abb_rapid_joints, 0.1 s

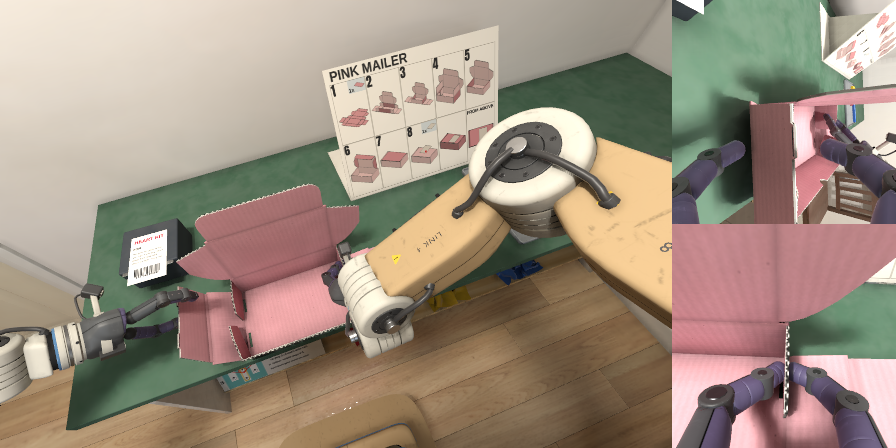R joints 79 2 -128 95 -54 -63 -87, 457 -107 44, 75 2 -66, 1 -100 -1, 0, tips 0 -5 145, 0 8 146. L joints 70 52 -107 88 -8 22 -132, 447 181 98, 27 -80 -54, 0 -56 83, 64, tips 0 39 139, 0 -42 144. Torso joints 554. Base. Camera 179 -48 610, 55 -12 -83, -31 -95 -7
T_ROB_R: MoveAbsJ [79.4,1.6,-128.3,95.2,-54.2,-63.1,-86.6], vmax, fine, tool0;
T_ROB_R: g_MoveTo 0.0;
T_ROB_R: Set_thumb [0.0,-4.7,145.0];
T_ROB_R: Set_index [0.0,7.9,145.9];
T_ROB_L: MoveAbsJ [69.7,52.1,-107.4,88.5,-8.4,22.4,-132.0], vmax, fine, tool0;
T_ROB_L: g_MoveTo 63.6;
T_ROB_L: Set_thumb [0.0,38.6,139.2];
T_ROB_L: Set_index [0.0,-41.6,143.8];
Set_torso [554.3];
Set_base [0.0,0.0,0.0];

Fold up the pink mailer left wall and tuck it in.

T_ROB_R: MoveAbsJ [79.4,1.5,-128.7,94.6,-53.6,-62.3,-87.2], vmax, fine, tool0;
T_ROB_R: Set_thumb [0.0,19.5,130.0];
T_ROB_R: Set_index [0.0,-30.9,118.1];
T_ROB_L: MoveAbsJ [61.5,49.7,-104.4,77.6,0.0,36.7,-131.5], vmax, fine, tool0;
T_ROB_L: g_MoveTo 88.1;
T_ROB_L: Set_thumb [0.0,52.4,146.1];
T_ROB_L: Set_index [0.0,-52.1,147.1];
